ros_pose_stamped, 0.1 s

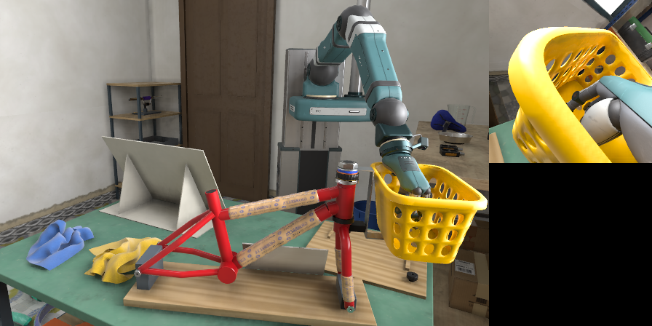R 767 36 935, 0 0 -100, 100 3 0, 3, tips 3 33 125, 27 56 125, 7 45 70. Base. Camera 1439 -322 1234, -97 2 -26, 2 100 2
pose: {position: {x: 0.7672, y: 0.0364, z: 0.9353}, orientation: {x: 0.696, y: 0.718, z: 0.000, w: 0.001}}
gripper: {position: 0.0029}
thumb: {thumb_x: 0.0035, thumb_y: 0.0326, thumb_z: 0.1247}
index: {index_x: 0.0272, index_y: 0.0562, index_z: 0.1250}
middle: {middle_x: 0.0066, middle_y: 0.0449, middle_z: 0.0696}
base: {forward: 0.0000, left: 0.0000, turn_left: 0.000}

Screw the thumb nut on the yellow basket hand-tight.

pose: {position: {x: 0.7674, y: 0.0368, z: 0.9352}, orientation: {x: 0.696, y: 0.718, z: 0.000, w: 0.002}}
gripper: {position: 0.0000}
thumb: {thumb_x: 0.0154, thumb_y: 0.0416, thumb_z: 0.1217}
index: {index_x: 0.0212, index_y: 0.0482, index_z: 0.1210}
middle: {middle_x: 0.0066, middle_y: 0.0448, middle_z: 0.0688}
base: {forward: 0.0001, left: 0.0000, turn_left: 0.000}
